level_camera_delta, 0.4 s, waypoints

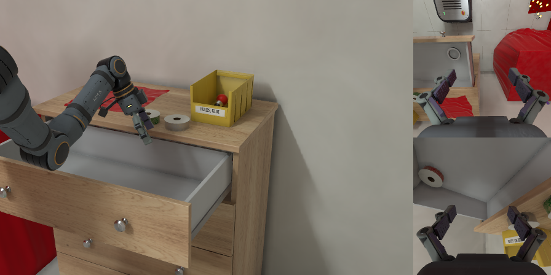R -161 539 1250, 44 90 3, -7 0 100, 104. L -774 328 1295, 0 100 0, -92 0 39, 106. Camera 1512, 1 40 92, 100 -2 0

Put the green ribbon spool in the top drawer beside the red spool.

R464461612500441500500 L500500500500500500500
